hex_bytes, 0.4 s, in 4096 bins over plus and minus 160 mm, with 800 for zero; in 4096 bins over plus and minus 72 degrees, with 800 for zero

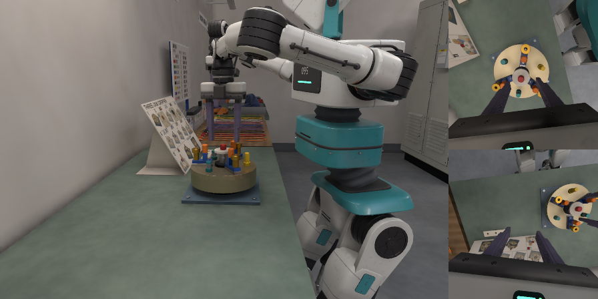R -21 110 1159, 0 100 0, -34 0 -94, 70. L -3 195 927, 0 100 0, 95 0 -31, 70. Base. Camera 1192, 0 24 97, 100 1 0

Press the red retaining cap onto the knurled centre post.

800800800800800800749407A2B6608027FF6DD737800800800
